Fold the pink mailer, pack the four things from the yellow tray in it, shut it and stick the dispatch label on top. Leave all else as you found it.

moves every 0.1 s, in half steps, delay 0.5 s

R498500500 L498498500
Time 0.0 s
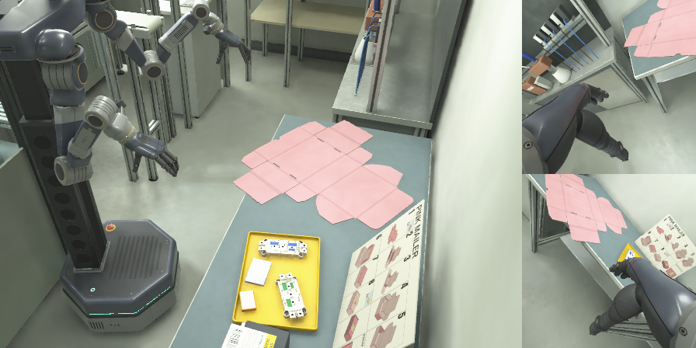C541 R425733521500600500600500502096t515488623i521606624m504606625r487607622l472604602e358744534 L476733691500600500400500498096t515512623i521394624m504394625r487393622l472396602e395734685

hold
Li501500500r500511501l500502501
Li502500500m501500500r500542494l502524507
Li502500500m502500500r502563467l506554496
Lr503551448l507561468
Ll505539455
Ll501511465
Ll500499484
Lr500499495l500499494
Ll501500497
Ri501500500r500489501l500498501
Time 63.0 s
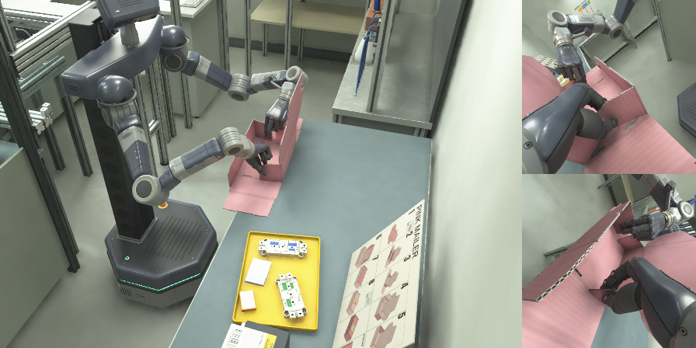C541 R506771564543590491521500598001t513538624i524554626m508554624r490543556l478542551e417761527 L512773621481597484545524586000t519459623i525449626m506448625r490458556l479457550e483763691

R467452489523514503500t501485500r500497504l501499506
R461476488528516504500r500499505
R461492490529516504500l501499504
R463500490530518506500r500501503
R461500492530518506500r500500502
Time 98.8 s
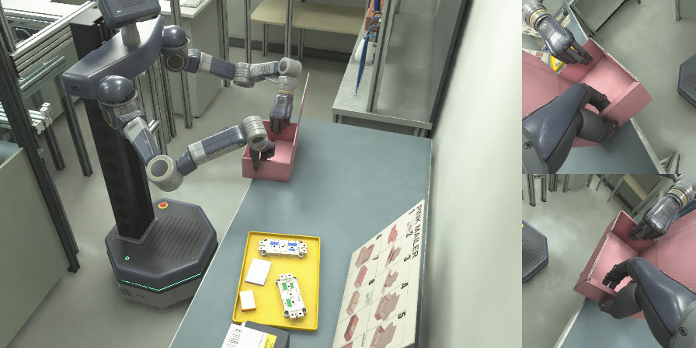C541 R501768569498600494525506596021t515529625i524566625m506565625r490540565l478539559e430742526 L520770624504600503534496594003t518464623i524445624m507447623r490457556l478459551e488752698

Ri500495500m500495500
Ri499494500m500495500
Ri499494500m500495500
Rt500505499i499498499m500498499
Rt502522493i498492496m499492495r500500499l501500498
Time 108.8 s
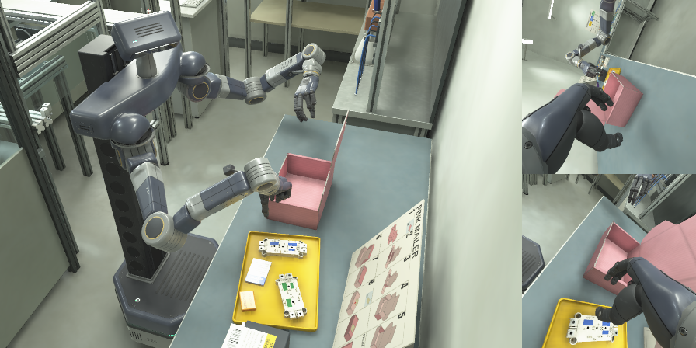C541 R510750498500600500539500592052t515513624i524580625m506580625r490540566l479539560e439740461 L546745607523584450557530576052t515487624i524420625m506420625r490460566l478461560e496755670

hold
hold
hold
hold
hold
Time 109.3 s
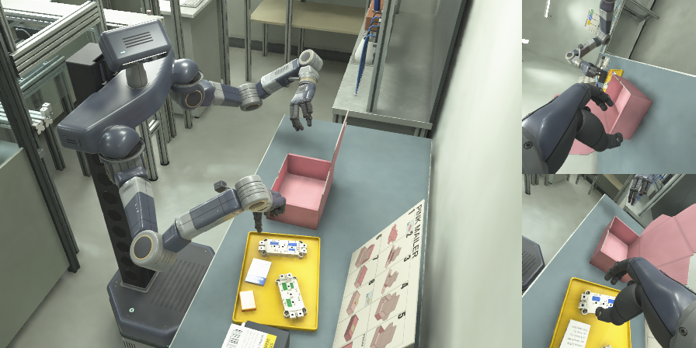C541 R506751486501600501540499592052t515513624i524580625m506580625r490540566l479539560e435740449 L542744595523584451558529577052t515487624i524420625m506420625r490460566l478461560e493755658

hold
hold
R507502476500516500500t500498500i500503500m500503500
R514504450500530500500t500497500
R518504441500536500500
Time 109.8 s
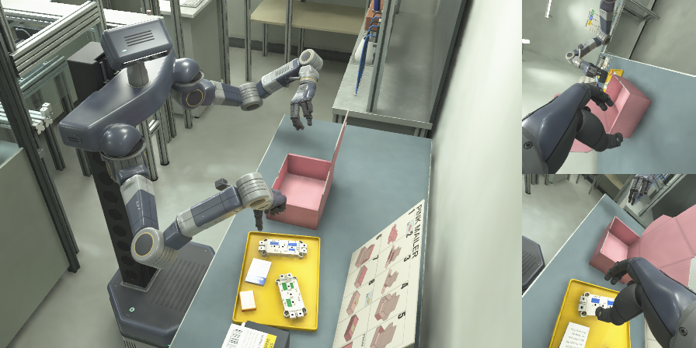C541 R506751486501600501540499592052t515513624i524580625m506580625r490540566l479539560e435740449 L542744595523584451558529576052t515487624i524420625m506420625r490460566l478461560e493755659

R518502443500536498500
R518502443500536498500
R516504443500536498500e484496493
R517504445500536498500e486492493
R518504443500536500500
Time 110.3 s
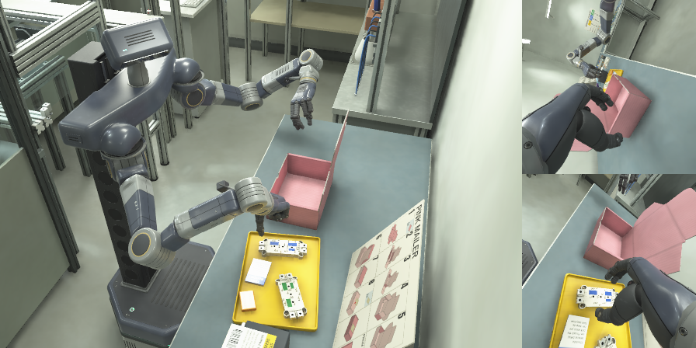C541 R509751479500600501553499585057t515511624i524583625m506583625r490540566l479539560e433740448 L542745596523584451558529576052t515487624i524420625m506420625r490460566l478461560e493755659

R519504445500536500500
R517504445500536498500
R516502443500536498500
R516504443500536498500
R519512445500536500500
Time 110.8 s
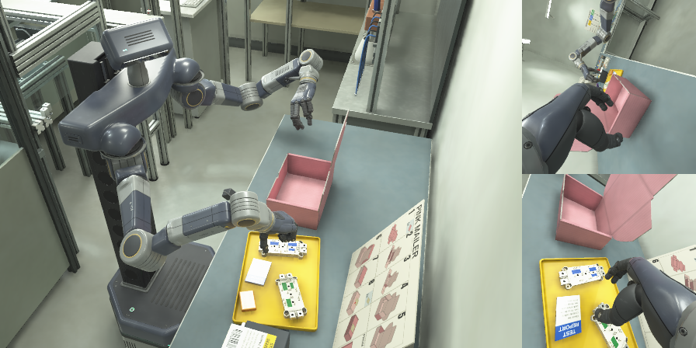C541 R514753464501600501579499562058t515510624i524583625m506583625r490540566l479539560e428739447 L542745596523584451558529576052t515487624i524420625m506420625r490460566l478461560e493755659

R520524449500534500500e500498500
R517554466498524498500e497518503
R511578483498512498500e493540508
R505556497e497530507
R500518500
